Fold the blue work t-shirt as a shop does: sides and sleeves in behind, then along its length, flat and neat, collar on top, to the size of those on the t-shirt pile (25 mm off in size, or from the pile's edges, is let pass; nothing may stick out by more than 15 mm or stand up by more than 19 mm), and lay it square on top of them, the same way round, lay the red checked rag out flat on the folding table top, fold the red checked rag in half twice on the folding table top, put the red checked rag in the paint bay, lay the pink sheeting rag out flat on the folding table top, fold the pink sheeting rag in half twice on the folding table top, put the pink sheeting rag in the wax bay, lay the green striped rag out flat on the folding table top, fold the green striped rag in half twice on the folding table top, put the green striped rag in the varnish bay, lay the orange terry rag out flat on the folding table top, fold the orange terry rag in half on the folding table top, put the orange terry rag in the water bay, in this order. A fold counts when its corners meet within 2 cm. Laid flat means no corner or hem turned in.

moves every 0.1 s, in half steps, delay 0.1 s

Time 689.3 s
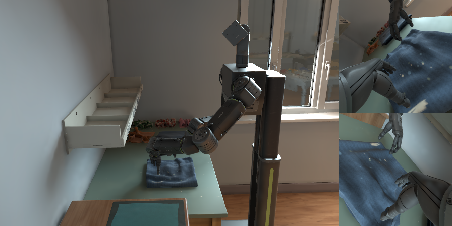C518 R513697658500600500404500471076t513495605i518584605m504583605r489584602l477582589e591657716 L481696615499600499505499400076t513505605i518416606m504417605r489416602l476417588e538630551

R470486512500464500500 L532486488501464498500e531492448
R472488513498464499500 L533490487501464498500
R472490513497464501500 L535492487500464500500
R470490512497464501500 L534494489502464501500
R471492511500464500500 L534494489502464501500
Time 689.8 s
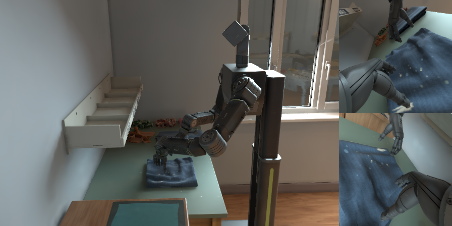C518 R506694660500600500417500445076t513495605i518584605m504583605r489584602l477582589e580653725 L488694612500600499533499406076t513505605i518416606m504417605r489416602l476417588e545629541

R472494509500464500500 L536496490502464501500
R472496509500464500500 L536496490500464500500
R471496511500464500500 L534498489500464500500
R473496511500468500500 L531498490500468500500
R475498511500472500500 L528496491500472500500
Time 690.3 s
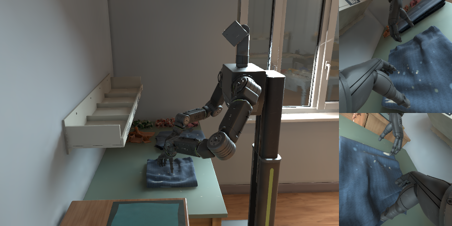C518 R500694662500600500432500427076t513495605i518584605m504583605r489584602l477582589e569647731 L494694610500600499554499416076t513505605i518416606m504417605r489416602l476417588e553630535

R481498507499478502500 L523496493500478500500
R487498505499484502500 L518498495500484500500
L512500499500490500500
hold
hold
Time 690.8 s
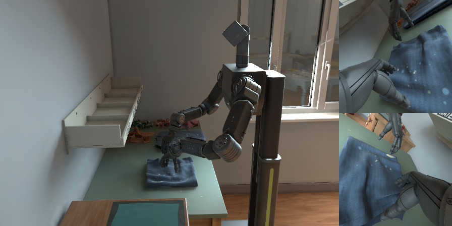C518 R497694663500600500440500420076t513495605i518584605m504583605r489584602l477582589e565645732 L497693608500600499563499422076t513505605i518416606m504417605r489416602l476417588e557632534

R502500501
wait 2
R499498497500496500500t500504500i500495500m500495500r500495500l499498501 L504498500500496500500t500497500i500504500m500505500r500504500l500502501
R495498496500492500500 L508498502500492500500
R490498493500486500500m500496500 L512500503500486500500r500504500
R486498491500480500500t500503500 L516500508500482500500t500498500i500502500l500502501
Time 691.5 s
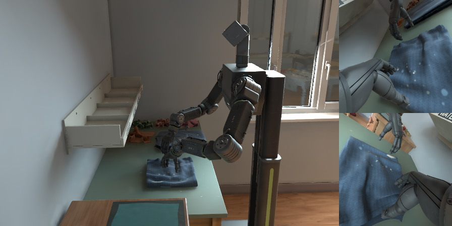C518 R497694663500600500443500418067t513499605i518579605m504579605r489580602l477580590e564645732 L498693609500600499566499425069t513502605i517420606m504421605r489420602l476418589e558632534

R482498487500474500500t500513501i500493501m500496500 L522500510500474500500t500493501i500503500m500502500
R479500484498470499500t500501500i500499500m500499500 L527500513500470500500t500500499i500500499m499500500l500501500
R477500483500468500500i500501500m500501500 L527500513500466500500t500495500i500502500m500502500
R475500484500466500500 L527500513500466500500t500484500i500508501m500504500
R475500482500464500500 L526500514502464501500t500501500i500499500m500499500
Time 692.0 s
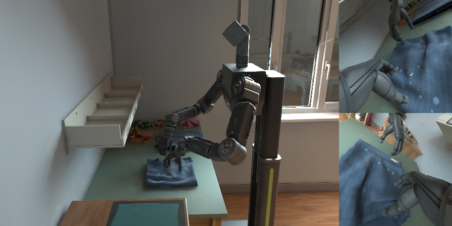C518 R492694659500600500461500408064t513502605i518578606m504578605r489579602l476580590e556643729 L503694611501600499580499440058t513495605i517424606m503424605r489421602l477422591e564638536

R475500482500464500500 L527502513500464500500l500498499
R474502481500464500500 L527504513500464500500t500510499i500495499
R474502481500466500500 L527504513499466502500
R475504482500466500500 L527506513499466502500
R477506483500466500500 L527506513499466502500
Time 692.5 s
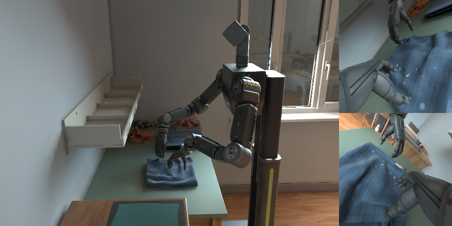C518 R486695656501600500486500401065t513501605i518578606m504579605r489579602l476580590e546641722 L508695613501600500593499462066t513500605i517422605m503422605r489421602l478423591e571645541

R475508482500466500500 L529508514500466500500
R474514481500466500500 L529514514500466500500e528528535
R475526482500468500500 L528530511500468500500e530526536
R479540484500470500500 L524544509500470500500e530524536
R488554488 L519558507e525520532
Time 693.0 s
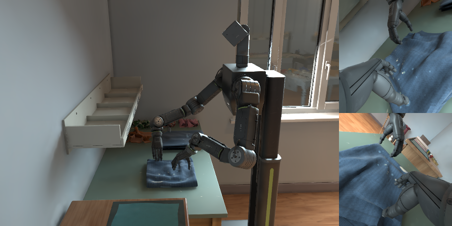C518 R480700652501600500512500401065t513501605i518578606m504579605r489579602l476580590e538638710 L514700616501600500599499487066t513500605i517422605m503422605r489421602l478423591e578650548

R494560493 L514562504e516514523
R501554498 L507554503
R502540501 L504540502
R504524502 L502524501
L502510501
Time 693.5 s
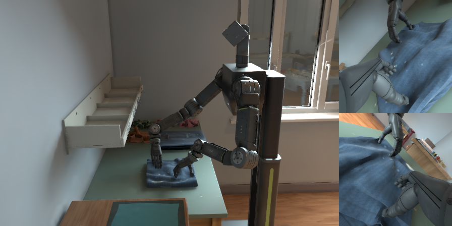C518 R480710651501600500514500401065t513501605i518578606m504579605r489579602l476580590e536639703 L515710616501600500599499489066t513500605i517422605m503422605r489421602l478423591e581653552

hold
hold
R502498501
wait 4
R502500501 L502500501
hold
hold
R502500501 L502502501
hold
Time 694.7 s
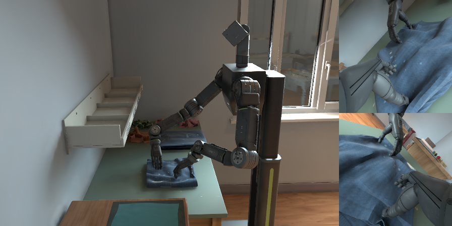C518 R480710651501600500514500401066t513501605i518578606m504579605r489579602l476580590e536639702 L515710616501600500599499489066t513500605i517422605m503421605r489421602l478423591e581653552

R502502501
hold
hold
R503500499
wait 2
R502500501
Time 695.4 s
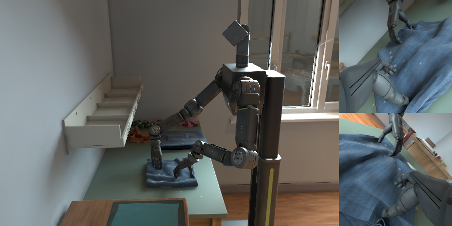C518 R480711651501600500514500401066t513501605i518579606m504579605r489579602l476580590e536639702 L515710616501600500599499489066t513500605i517422605m503421605r489421602l478423591e581653552

Rt500499499
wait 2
L502502501
Rt499499500
hold
Rm499499500
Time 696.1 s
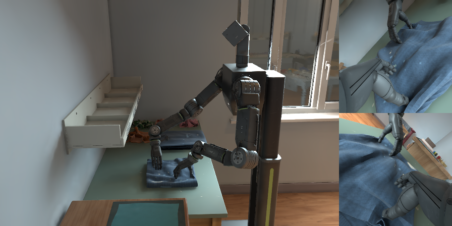C518 R480711651501600500514500401067t512499604i518579606m504579605r489579602l476580590e536639702 L515710616501600500599499489066t513500605i517422605m503421605r489421602l478423591e581653552

R505500503499504502500 L497500496500504500500
R510500507501512503500t500500501 L490500493499512502500
R515502511501520503500 L483500490499522502500
R517500515500528500500t501501501 L480500486500526500500m500500499
R519500516500530500500r500498500l500499500 L479500484500530500500
R522500515500530500500t501508500i500497500m501498500r500494500l500496502 L477500483500530500500
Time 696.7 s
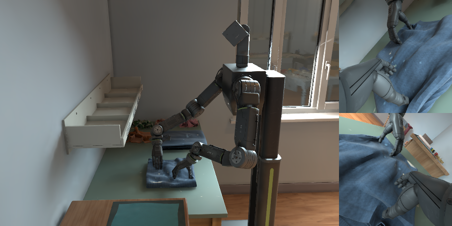C518 R482711653500600501502501400067t512499605i517579606m503579605r489579602l477580590e541642709 L512710615500600500598500478066t513500605i517422605m503422605r489421602l478423591e577650548

R522500515500530500500t501516500i500492501m501495500 L477500483500530500500m500499500
R523500513500530500500t501523499i500488501m501493500 L478500485500530500500
R524500511498530499500t501515499i500491500r500497500l500497500 L477500487500530500500m500499501
R524502511500530500500t501507499i500493499m500493500r500493500l500493500 L475498486500530500500t499499499i500499500
R524502511500530500500i500493499m500491500r500489500l500489500 L475498488500530500500
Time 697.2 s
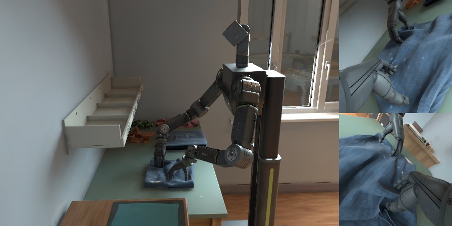C518 R486711656500600501481501402038t513520604i517568606m504573605r489573602l477574592e549645716 L507711612500600500590500457066t513500605i518422605m503421605r489421602l478423591e570645543

R523500508499530502500i500494499m500491499r500488500l500489500 L475500488500530500500
R525500507500530500500t500499500m500493500r500491500l500492500 L476500491500530500500t499500500
R525500507500530500500m500496500r500493500l500494500 L475500493500530500500m500499500
R523500507500530500500t500499500m500497500 L474498494500530500500
R524502505500530500500t500499500i500499500r500496500 L474500494500530500500
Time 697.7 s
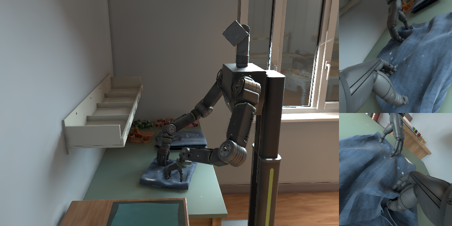C518 R491711657500600501460501408031t513519604i517562605m504563605r489559603l477560592e556647721 L502711610500600499579500438066t512499604i518421605m503421605r489421602l477423591e561639539

R525502503500530500500l500498500 L473498496500530500500
R525500503500530500500t500499500 L473500496500530500500t500501500
R525500503499530502500 L472498498500530500500t500501501
R526500501499530502500 L472500498500530500500
R524500500500530500500 L473500501500530500500i500500501
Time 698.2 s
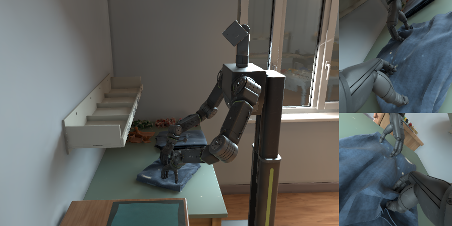C518 R495711658500600500441500419031t513518604i517561605m504561605r489557603l477558592e565650722 L496711609500600499564500423067t512500604i518421605m504421605r489421602l477422591e551633539

R525500498500530500500 L473500501500530500500
R525502498500530500500t500499500 L472498503501530498500i500501500r500502500l499499500
R526502497500532500500 L471498504500530500500t500492501i500505500m500503500r500506500l500503501
R525502494500530500500 L473498505500530500500t501482500i499510500m500505500
R525500494500530500500 L474500508500530500500t501473498i499514500m500508500
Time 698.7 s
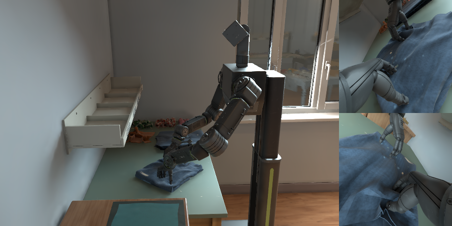C518 R501711657500600500424500435031t512517604i517561605m504561605r489557603l477558592e575654719 L490711610500600500543500410057t513494606i518425606m504423605r489425602l477424591e542627543

R525500494500530500500 L476500509500530500500t501481498i499510500r500503500l500502500
R525500494500530500500 L475500511500530500500t500489497i500511498m500510499r500507500l500506500
R524502491500532500500 L475498511500530500500i500510498m500511499r500512500l499511500
R524502491500530500500 L476500513500530500500t499500500i500507499r500514500l499513500
R523500489500530500500 L476500513499530502500t499503500i500503500m500505500r500511500l500510500
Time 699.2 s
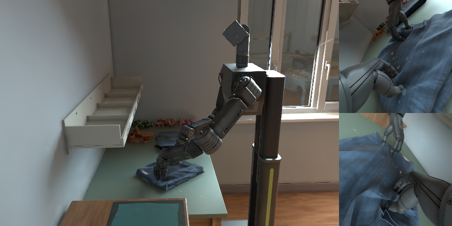C518 R505711656500600500411500454032t512517604i517561605m504561605r489557603l477558592e584658712 L484711612500600500523500403024t514476603i517441604m504437604r489437603l477436592e538629550

R523500489502530501500 L478500514499530502500t499504501m500503501r500507500l500507500
R521500488502532501500 L478498514500530500500r500504500l500504500
R521502488502532501500 L477498516500530500500t499503501
R519502487500530500500 L479500517500530500500r500502500l500502500
R520500485500530500500 L480500519499530502500m500501500l500502500
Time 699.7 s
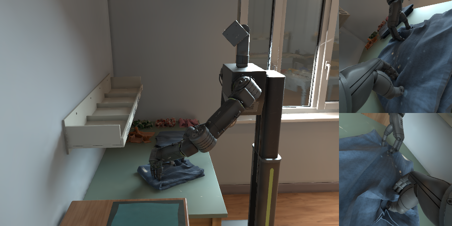C518 R509711654500600500404500472032t512517604i517561605m504561605r489557603l477557592e593660703 L480711614500600500504500400026t514480604i517441605m504440605r489445602l476443592e533630560

R517500488500524500500 L485500517499524502500
R512500493500516500500 Lr500501500
hold
L499500502498502499500i500500501
hold
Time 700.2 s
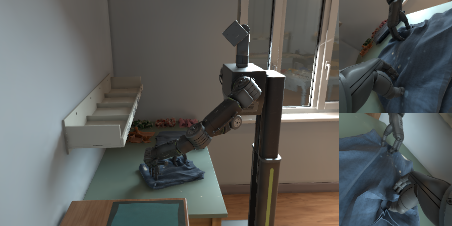C518 R511711652500600500401500485032t512517604i517561605m504561605r489557603l477557592e597660697 L477711617499600500491500400027t513481604i517442605m504441605r489446602l476445592e530630566

Lm500501500l500501500
Lt499500500i500501500r500501500
hold
Lt499499500m500501500l501501500
hold
Li500501500r500501500
Ll500501500
Ll499500500
Rt500495501i500505501m500505501r500506500l500507501 Lt499506501i500494501m500494501r500492501l499493501
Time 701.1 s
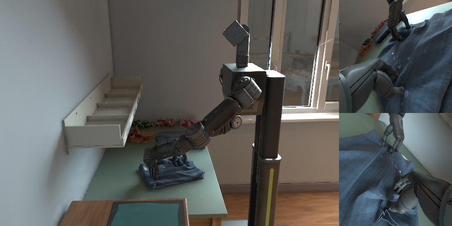C518 R512711652500600500401500485032t512517604i517561605m504561605r489557603l477558592e597660697 L477711617500600499491499400025t513480604i518443605m504442605r490448602l477446592e530630567

Rt500486501i500514501m500514501r500515501l499517500 Lt499515501i500484501m500484501r500482501l499480500
Rt500482500i500518500m500518500r500519500l500519498 Lt499521500i500478500m500479500r500477501l500476498
Rt501483499i501516499m500517499l500517496 Lt500519499i500480499l499480497
Rt501488499i501512499m499513499r500511499 Lt500515498i500484498m500490499r500488499l501490497
Rt501495500i501508499m499509500 Lt500510498i500490498r500492498l501496498
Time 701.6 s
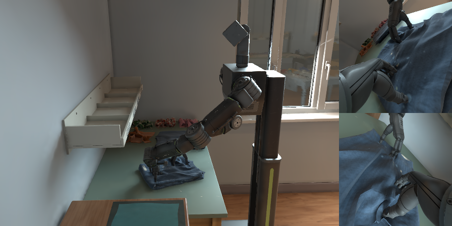C518 R512711652500600500401500485073t513496604i518582605m503582605r489578603l477581589e597660697 L477711617500600499491499400071t513503604i518417605m504421606r489423603l476420590e530630567

Rt500499500i500505499m499506500r500504499l500501500 Lt500507498i500494498
Rt500503500i499500500m500501500r500499499l500498501 Lt500504499
Rt500511501i500493501m500495500r500496500l500496502 Lt500501500i500499500
Rt500521501i500487502m500492500 Lt500499500i500501500
Rt501524500i500485502m500491501r500497500l500497501 Lt500498501
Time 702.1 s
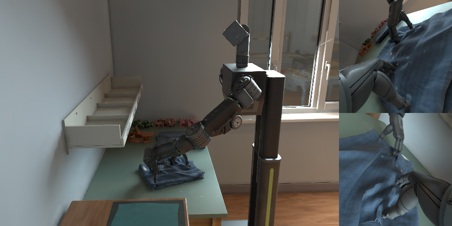C518 R512711652500600500401500485062t513505605i518579606m503581605r489577602l477579590e597660697 L477711617500600499491499400077t513507603i518415604m504420605r489419602l477421590e530630567

Rt500514499i500490500m500493500r500496500l500497501 Lt500497501i500502501
Rt500504499i500494499m500494500r500494500l500494501 L503500499t500497501i500503501
R503502499t500501498i500493498m500490499r500489500l500490501 Lt500496501i500504501
Rt500500499i500494499m500491500r500488500l500489500 Lt500496501m500501500r500502500l499499500
R502500501t500499500i500496500l500492500 L502500501t500490501i500506501m500502500r500506500l500502501
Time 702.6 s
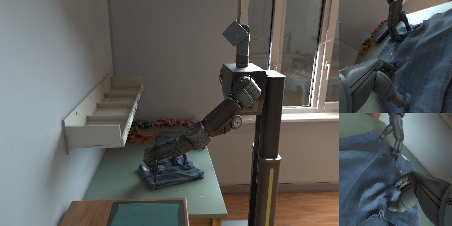C518 R512711651500600500401500485036t513518604i517566605m503569605r489566602l477567592e597660697 L477711617500600499491499400072t513504605i517418605m504420605r489419602l477421590e530630567

Ri500498500m500496500r500494500l500495500 Lt500485501i500508501m500504500
R502500501m500497500r500496500l500496500 Lt500485501i500508501m500504500l500502501
Rt500499500m500497500 Lt500491500r500503500l500502501
Ri500499500r500497500l500498500 Lt500498500i500503500m500503500r500504500l500503501
Lt500502500i500501500l500503501
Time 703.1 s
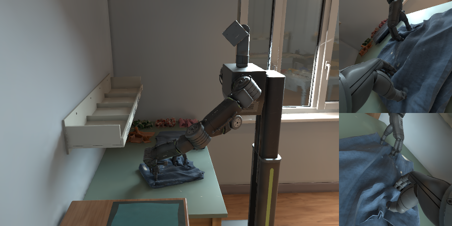C518 R512711651500600500401500485036t513517604i517564605m503565605r489560602l477561592e597660697 L477711617500600499491499400053t512491605i517425606m504424605r489426602l477424591e530630567

Rl500499500 Lr500503500l500503500
Lt500503500r500502500
Lt500503499l500501500
R502496501t500499500 L503494499t500503499i500499500
R503488499e491500509 L504488502t500503499
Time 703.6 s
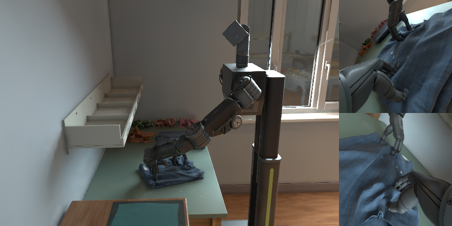C518 R512711651500600500401500485036t513516604i517564605m503564605r489559603l477560592e597660697 L477711617500600499491499400056t512494605i517425606m504426605r490429602l477427592e530630567

R500474500e484500519 L504474502502502501500r500501500l500501500
R500460500501502498500e475498530 L504460502i500501500
R498446504501500498500e466496539 L506444501502500501500
R496434503501496498500e464496539 L512434499500496500500t500504500i500497499m500496500r500491500l500493498
R492434507500488500500 L518432495500488500500t500506500i500495499m500494500r500489500l500492498
